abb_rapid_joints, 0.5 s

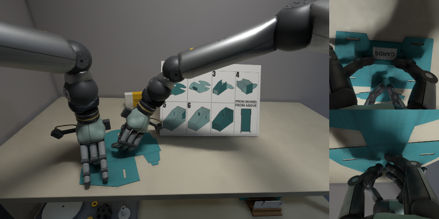R joints 91 6 -117 77 -30 17 -14, 555 151 32, -3 57 -82, -100 -5 0, 3, tips 0 -11 145, 23 9 147, 0 10 147, -23 10 147. L joints 92 38 -111 93 -70 0 -32, 542 228 11, 0 0 -100, 100 4 0, 36, tips 0 28 128, 23 -102 130, 0 -26 131, -23 -103 129. Torso joints 706. Base. Camera 149 141 409, 81 -28 -52, -30 -95 6
T_ROB_R: MoveAbsJ [90.6,6.4,-117.3,77.1,-29.6,17.0,-13.7], vmax, fine, tool0;
T_ROB_R: g_MoveTo 3.1;
T_ROB_R: Set_thumb [0.0,-11.2,145.1];
T_ROB_R: Set_index [23.0,9.4,146.6];
T_ROB_R: Set_middle [0.0,9.6,146.6];
T_ROB_R: Set_ring [-23.0,9.6,146.6];
T_ROB_L: MoveAbsJ [91.6,37.8,-110.7,93.2,-70.2,0.2,-32.3], vmax, fine, tool0;
T_ROB_L: g_MoveTo 36.0;
T_ROB_L: Set_thumb [0.0,27.7,128.5];
T_ROB_L: Set_index [23.0,-101.8,129.9];
T_ROB_L: Set_middle [0.0,-26.0,130.8];
T_ROB_L: Set_ring [-23.0,-102.6,128.9];
Set_torso [706.2];
Set_base [0.0,0.0,0.0];

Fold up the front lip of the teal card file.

T_ROB_R: MoveAbsJ [90.0,6.3,-117.6,76.7,-29.2,16.9,-14.1], vmax, fine, tool0;
T_ROB_R: g_MoveTo 3.0;
T_ROB_R: Set_thumb [0.0,-11.1,145.1];
T_ROB_R: Set_index [23.0,15.2,149.5];
T_ROB_R: Set_middle [0.0,9.2,146.5];
T_ROB_R: Set_ring [-23.0,9.2,146.5];
T_ROB_L: MoveAbsJ [91.0,37.3,-110.8,92.7,-69.7,-0.2,-32.3], vmax, fine, tool0;
T_ROB_L: g_MoveTo 37.2;
T_ROB_L: Set_thumb [0.0,28.0,129.3];
T_ROB_L: Set_index [23.0,-103.9,127.9];
T_ROB_L: Set_middle [0.0,-26.7,130.9];
T_ROB_L: Set_ring [-23.0,-102.3,128.8];
Set_base [0.0,-0.2,0.0];
